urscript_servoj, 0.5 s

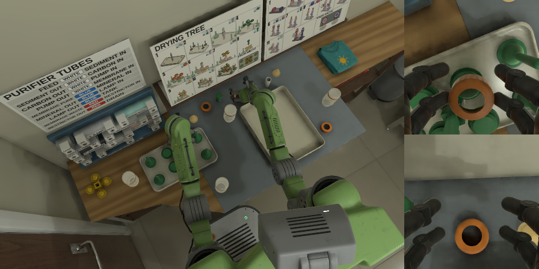R joints 14 -2 60 46 31 -73 95, 697 -312 76, 67 0 -74, 0 -100 0, 65, tips 18 -40 147, 18 40 147, -18 40 146, -18 -40 146. L joints -15 6 75 29 46 -127 127, 587 60 115, 13 -5 -99, -39 -92 0, 48, tips 18 32 147, 18 -32 146, -18 -32 146, -18 32 146. Torso joints 731. Base. Camera 170 171 1397, 29 -15 -95, -47 -88 -1
servoj([0.2504, -0.0392, 1.0404, 0.8015, 0.5459, -1.2802, 1.6526]) # right
rq_move(124) # right
set_thumb([0.018, -0.040, 0.147]) # right
set_index([0.018, 0.040, 0.147]) # right
set_middle([-0.018, 0.040, 0.146]) # right
set_ring([-0.018, -0.040, 0.146]) # right
servoj([-0.2548, 0.1008, 1.3092, 0.4997, 0.8038, -2.2111, 2.2189]) # left
rq_move(158) # left
set_thumb([0.018, 0.032, 0.147]) # left
set_index([0.018, -0.032, 0.146]) # left
set_middle([-0.018, -0.032, 0.146]) # left
set_ring([-0.018, 0.032, 0.146]) # left
set_torso([0.731])
set_base([0.000, 0.000, 0.0000])

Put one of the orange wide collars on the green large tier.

servoj([0.2548, -0.0350, 0.9998, 0.7910, 0.5355, -1.2252, 1.6191]) # right
rq_move(123) # right
set_thumb([0.018, -0.041, 0.147]) # right
set_index([0.018, 0.041, 0.147]) # right
servoj([-0.2415, 0.1054, 1.2736, 0.5080, 0.7838, -2.1758, 2.1838]) # left
rq_move(157) # left
set_index([0.018, -0.033, 0.147]) # left
set_middle([-0.018, -0.026, 0.145]) # left
set_ring([-0.018, 0.026, 0.145]) # left
set_base([0.000, 0.000, -0.0001])
